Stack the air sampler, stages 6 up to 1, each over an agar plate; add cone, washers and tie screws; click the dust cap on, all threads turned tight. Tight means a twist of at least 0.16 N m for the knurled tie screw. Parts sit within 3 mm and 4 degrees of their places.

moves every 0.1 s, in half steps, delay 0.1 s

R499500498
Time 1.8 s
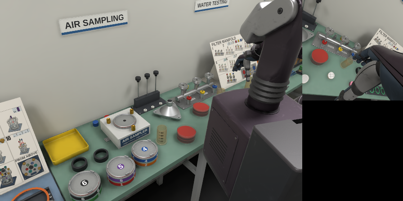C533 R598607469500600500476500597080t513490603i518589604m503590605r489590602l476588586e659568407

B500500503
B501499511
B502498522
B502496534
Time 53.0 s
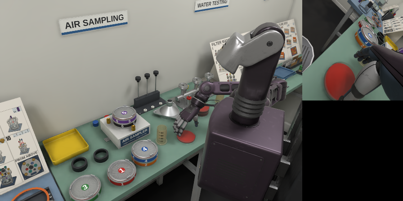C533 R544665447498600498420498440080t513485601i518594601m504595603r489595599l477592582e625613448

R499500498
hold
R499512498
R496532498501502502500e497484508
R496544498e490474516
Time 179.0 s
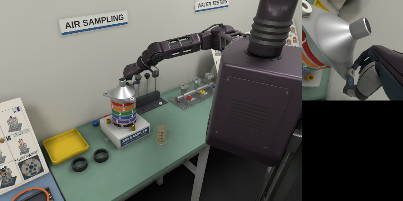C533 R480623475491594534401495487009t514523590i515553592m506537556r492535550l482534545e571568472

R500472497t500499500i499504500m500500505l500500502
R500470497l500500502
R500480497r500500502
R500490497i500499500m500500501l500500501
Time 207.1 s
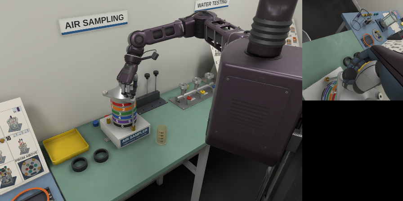C533 R484614442511598515441518422022t513522604i520557605m505557605r492534551l482534546e554555470

R497500503500622500500t501512497i499496499m500494498r500501498
R497500503500622500500t501511497r500501498l500500498e502482499
R500498503500624500500l500501499
R500498503500610500500t501506498i500498499m500497499
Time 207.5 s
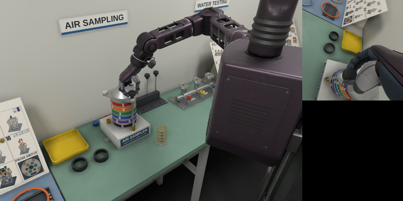C533 R484614442518598502402518490022t512522604i520557605m506557605r492535548l482534544e558552471

R498498501501574502500t500501500i500499500m500499500r500500501l500500501
R500498500501534502500t500498500i500502500m500502500
R499498498500502500500t500497500i500504500m500504500
R499500496499466498500i500504500m500504500
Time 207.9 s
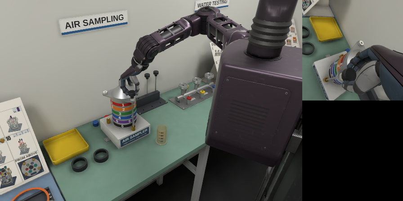C533 R484614443516599493411517542025t512520604i520557605m506557605r492535549l482535544e555552470

R500500494499424498500t500498500i500502500
R500500494500392500500r500500501l500500501
R500498494500380500500i500501500m500501500l500499503
R500498494500380500500r500500502e497500500
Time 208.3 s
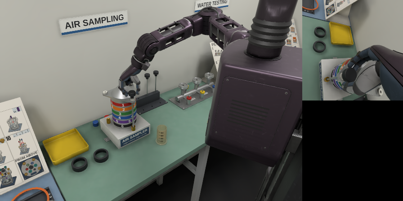C533 R484614442518598500402518501031t512517604i520561605m506561605r492535549l482535544e558552471

R500500494500378500500r500498503l500500502
R502500493500376500500r500498503l501499503
R503500495498372501500r500499503
R503498495498374501500t501505500i500496500m499495500r500501503l501499503
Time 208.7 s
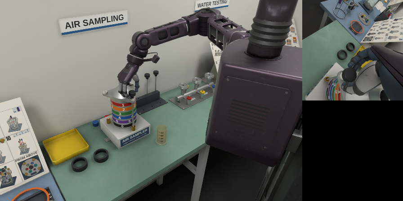C533 R484615442513598513432519429032t512517604i520562605m506562605r492533552l482534548e555554470

R503498495498406501500
R503498495500444500500i500496500m500495500e471498491
Rt500502500i500501500m501500500
R500498497502494499500t500509498i499498500m500497499r500500499l500500499
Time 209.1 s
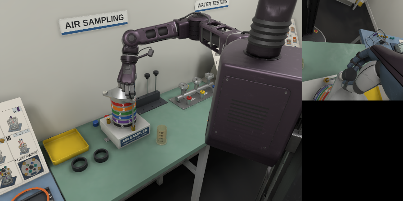C533 R484614442502599517489517402025t513520605i520558605m505557605r492534555l482533550e547557468

Rt501514496i499495499m500495498r500500497l500500498
Rt501510497i500496499m499496498
Rt501511497m500495498l501500498
R500498494501504502500t501513497i500496499m500494498r500500498l501500498
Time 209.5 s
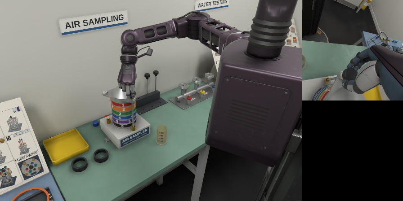C533 R484614442502598517491517402022t513522604i520557605m505557605r492534553l482533549e546556468

R502498496501514502500t501515496i499494499m500493498r500500498
R500500497501544502500t501517496m499492498r500500498l500500498
R499500498500586500500t501519494i499493498m499491497r500500498l500500498
R497498500500616500500m500492497r500500498e550484512
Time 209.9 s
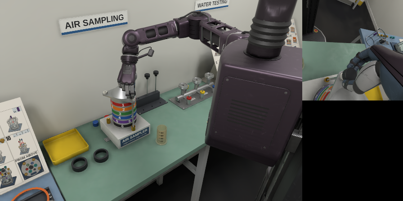C533 R484614442504598518480518404022t513522604i520556605m505556605r492534551l483533547e548556469

R496500501500626500500t501518495r500500498l500500498
R496500501501624502500t502515496i499495499m500493498
R498498501501622502500r499501499l500501499
R498500501500622500500t501513497i499496499m499494498l500501499
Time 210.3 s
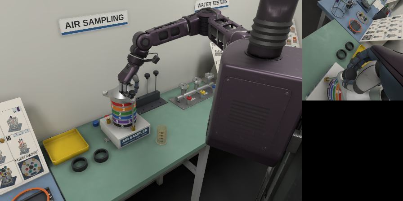C533 R484614442515598510417518447021t513522604i520556605m506556605r492534548l482533544e557553471

R498500501500624500500t501511497r500501499
R500500503501618502500t501508498i500497499m500496498
R500498503500586503500t500503500i500499500m500499500
R498498501500548503500t500499500i500501500m500501500r500499501l500500501
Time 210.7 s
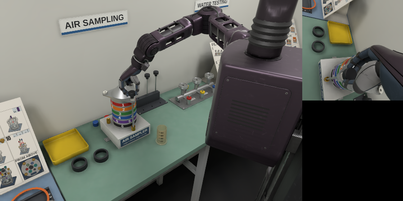C533 R484614442518598496405518524022t513522604i520557605m505557605r492535548l482534543e556551470

R497500500500510500500t500497500i500504500m500504500
R499500498502478499500t500497499i500505500m500505500
R500500494500436497500i500503500
R500500494499400498500t500499500
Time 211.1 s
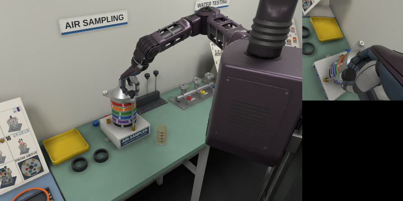C533 R483614443516598494409517537029t513518604i520560605m505560605r492534548l482534544e555552470

R500498494497382500500t500499500r500500502l500500501
R500498494498380501500e500502500
R500498494501378502500r500500504l501498503
R502500493501376502500i500501500
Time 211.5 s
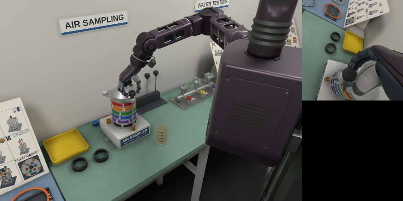C533 R484614443518598505407518468032t513517604i520561605m505562605r492534550l482534545e558553471

R503500495500374500500r500499503l501499502
R503498495499370498500t500501500i500499500m500498500r500500503l500501503
R503498495498394501500t500504500i500496500m500496500e449508486
R500498494498434501500m500496500
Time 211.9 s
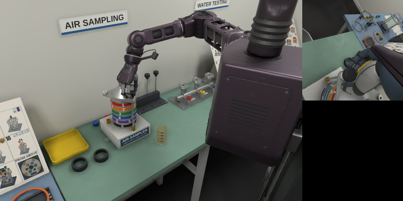C533 R484614442507598517463518409032t513517604i520562605m505562605r492533554l482532548e550556469

R502498496500470500500t500504500i500496500m500496500
Rt500501500i500501500m501500500
Rt500506499i499499500m500498499r500500499l500500499
R500500497t501514497i499495499m500495498r500500498l500500498
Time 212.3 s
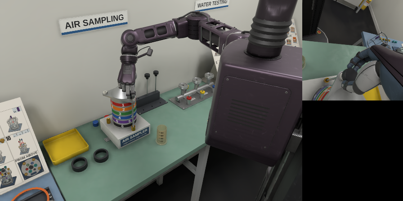C533 R484614442502599517492517402025t513519604i520558605m505558605r492534555l482533550e546556468

Rt501520494i499492498m499492497r500500497
R500500497501502502500l501500498
R500500494501512502500t501519494i499491498m500491497r500500498l501500498
R499498496500532500500r500500498
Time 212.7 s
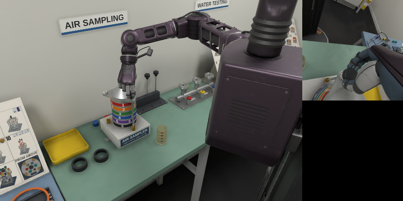C533 R484614442502598517491517402022t513522604i520556605m505557604r492534553l482533548e546556468

R497500497502572499500r500500498l500500498
R497500500503608500500i499493498r500500498l500500498
R497500500501626502500t501512497i499496499m499495499r500500498e552478511
R496500501500628503500t501513497r500500498l500500498
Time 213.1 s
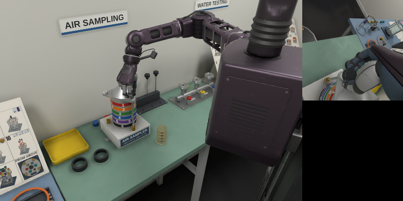C533 R484615442510598516452519415021t513522604i520556605m506556604r492533550l482533545e552555470

R497500503498624501500i499495499m500494499r499501498l500501498
R498500501500622500500t501514496m500493498
R498500501500622500500
R498500504500622500500t501511497i499495499m500494498r500501500
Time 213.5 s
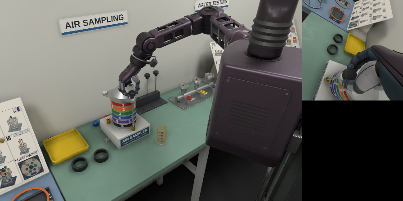C533 R484614442518598504404518479022t513522604i520557605m505557605r492534548l482534543e558551471

R500500503500598503500t500504499i500498499m500498499
R498500501501560502500t500499500i500501500m500501500r500499500
R500500500500520500500t500498500i500503500m500503500r500499500
R499498498500490500500t500497500i500505500m500505500
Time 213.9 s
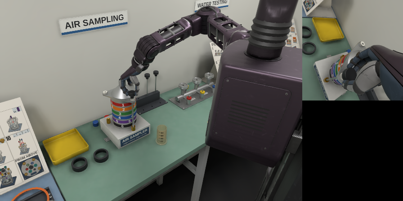C533 R484615443516599493410517541024t513520604i520557605m505557605r492535548l482534543e555552470

R499498496499448498500i500504500m500504500
R499500493499408498500t500498500i500502500
R500500494500384500500r500500502l500500501
R500498494500380500500r500501504l500499502
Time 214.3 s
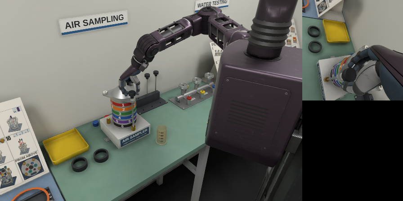C533 R484615442518598498403519513031t513518604i520561605m505562605r492534548l482534543e557552471

R500498494500378500500r500500504l500499505
R502500493500376500500e476512497
R503500495498374501500r500500502
R503498495498370501500i500501500r500500502l501499502
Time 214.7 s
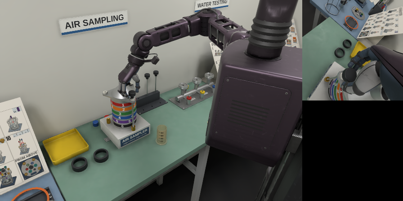C533 R484615442515598512424519438032t513517604i520561605m505562605r492534552l482533547e556554471

R503498495498386501500t500505500i500496500m500496500r500500503l500500502
R502498496500422500500l500500502e461506489
R502500496500460500500m500496500
Rt500501500i500501500m500501500
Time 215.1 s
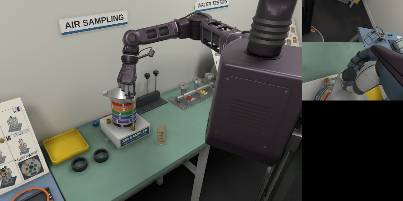C533 R484614442503599517485517403026t513520604i520559605m505559605r492534555l482533550e547557469

Rt500507498i500499499m500498499r500500499l500500499
Rt501515496i499495499m500495498r500500497l501500498
Rt502520494i499492498m500492497
Rl501500498
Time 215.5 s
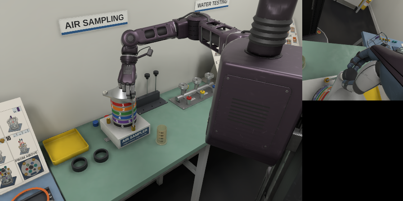C533 R484615442502599517491517402023t513521604i520557604m505557604r492534554l482533549e546557468

R500498494503508500500t501519494i499492498m500492498r500500498l501500498
R499498496503522500500r500500498
R497498497501560502500r500500498l500500498
R496498498501600502500t502520494r500500498l500500498e547484512
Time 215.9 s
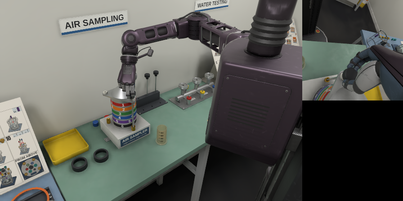C533 R484615442503598518486518403021t513522604i520556604m506556604r492534551l483533547e547557468

R497498500501624502500t502519494r500500498
R497498500500628500500t501517495i499494499m499493498r500500498l500500498
R496500501498624501500t501516496m499494498r500501498
R497500503498622501500t501514496i499495499l500501499
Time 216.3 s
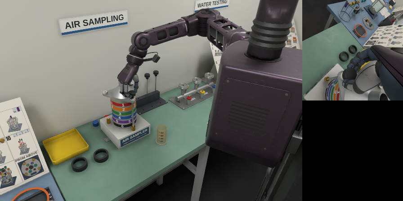C533 R484615442514598512424519437021t513522604i520556605m505557605r492534549l482533545e556553471

R498500501500624500500t501513496m500495498l500501499
R498500501500626500500t501512497i499496499r499501499
R497498503501606502500t501506499i500498500m500497500
R500498503501572502500t501500500i500499500m500499500r500499500l500499500
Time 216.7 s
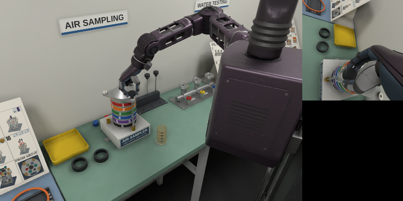C533 R484615442518598498403518513022t513522604i520557605m505557605r492535548l482534543e557552471

Rt500498500i500502500m500502500r501499501
R499500498500500500500t500497500i500504500m500504500
R499500496500462500500t500497500i500504500m500504500
R500500494499420498500i500502500
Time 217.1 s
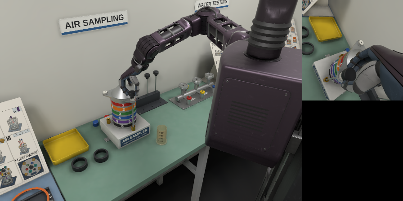C533 R484615443516598493411517541027t513519605i520559605m505559605r492534548l482533543e555552470

R500500494499390498500t500498500l500500501e522498505
R500498494500380500500i500501500r499500503l500500503
R500498494500378500500m500501500r499499503l501500505
R500500494500378500500r499500505
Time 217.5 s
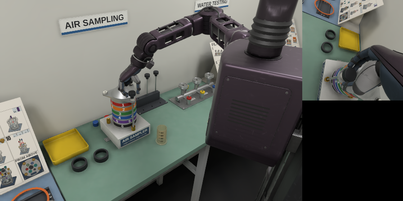C533 R484615443518598504404519479031t513517605i520561605m505561605r492534549l482533545e558552471

R502500493498374501500r500500504
R503500495498370501500l500500502
R505498493500376500500t500505500i500496500m500496500r500500502e446512486
R503498495500410500500e458504488
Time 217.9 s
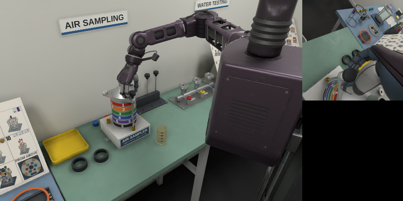C533 R484615442509598515451518415033t513516605i520562605m505562605r492534554l482533549e552556470

R502498496500450500500t500505500i500496500m500496500
R502500499500480500500t500502499i499500500m500501500
Rt500509498i499498499m500498499r500500499l500500499
Rt501516496i499494499m500494498r500500497l500500498
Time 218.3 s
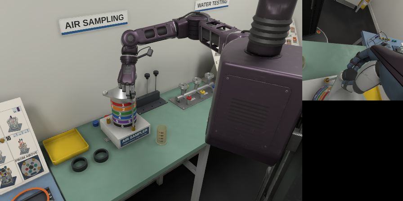C533 R484615442502598517491517402025t513520605i520558605m505558605r492534555l482533550e546557468

R500498494t501519494i499492498m500492497l501500498
R500498494l501501498
Rt502520494i499491498m500491498r500500498l501501498
R500498494500506500500r500500498
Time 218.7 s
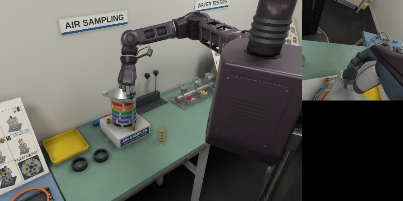C533 R484615442502598517492518402022t513522604i519557605m505557604r492534552l482533547e546557468

R499498496500516500500r500500498l500500498
R499498496501548502500t502519494i500493498m499493497r500500498l500500498
R497500497503590500500t501515496i500495499m499495498r500500498e544486512
R497500500501618502500t501512497i500496499m500497499r500501498l500500498
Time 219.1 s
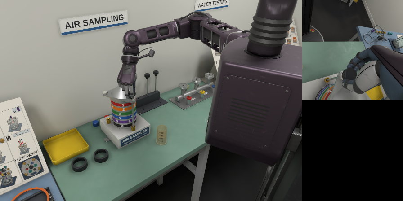C533 R484615442506598517471518406021t513522604i520556605m505556605r492534550l482534545e548557469

R497498500501626502500t501510497i499497499l500501498
R496498501500624500500t501509498i499497499m500498499
R496500501498624501500m500497499r500501499
R498500501498622501500t501513497i499495499m500495499l500501500
